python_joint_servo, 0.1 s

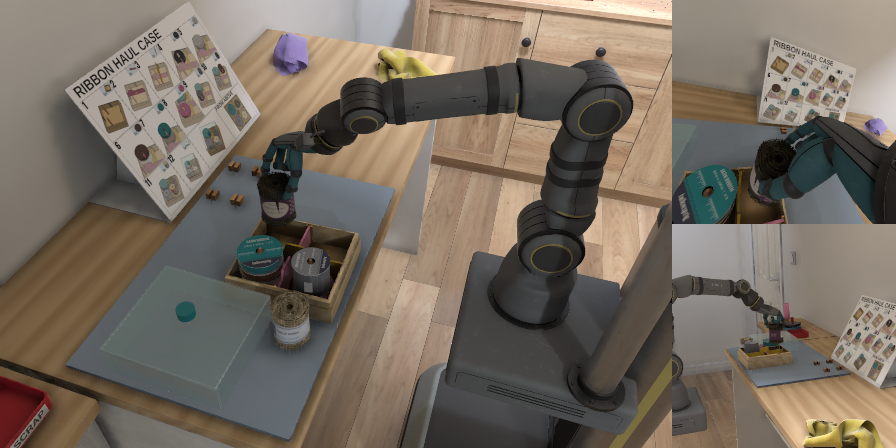R joints -6 -5 10 105 -21 41 70, 509 108 167, 24 35 -91, 83 -56 1, 36, tips 12 7 104, 13 74 106, 5 38 53. Torso joints 386. Base. Camera 180 770 749, 24 -70 -67, -95 -32 0
arm.servo_j([-0.110, -0.088, 0.167, 1.827, -0.368, 0.708, 1.213])
arm.gripper.move(0.036)
arm.move_thumb(0.012, 0.007, 0.104)
arm.move_index(0.013, 0.074, 0.106)
arm.move_middle(0.005, 0.038, 0.053)
torso.move(0.386)
base.move(0.000, 0.000, 0.000)

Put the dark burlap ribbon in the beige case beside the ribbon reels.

arm.servo_j([-0.107, -0.074, 0.173, 1.886, -0.405, 0.649, 1.258])
arm.gripper.move(0.021)
arm.move_thumb(0.015, 0.024, 0.103)
arm.move_index(0.014, 0.056, 0.105)
arm.move_middle(0.005, 0.037, 0.053)
